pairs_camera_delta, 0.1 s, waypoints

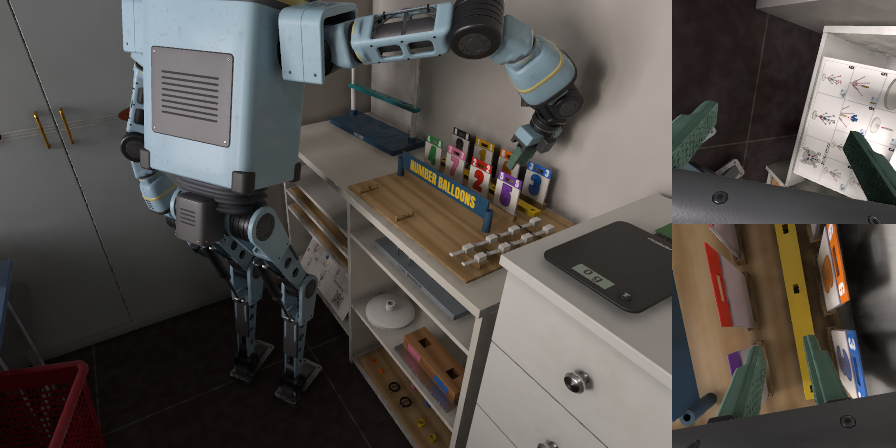R 478 -162 1172, -18 60 78, 87 -28 41, 34. L -449 81 1716, 48 45 75, 71 -70 -3, 110. Base. Camera 1435, -3 -84 -55

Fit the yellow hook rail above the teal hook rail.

R: position x=+26 y=+38 z=-18 rotation rx=-2.2 ry=+0.9 rz=-0.9 | L: position x=+0 y=+0 z=+1 rotation rx=-0.3 ry=+0.0 rz=+0.2 | base forward=-1 left=+0 turn_left=+0.0
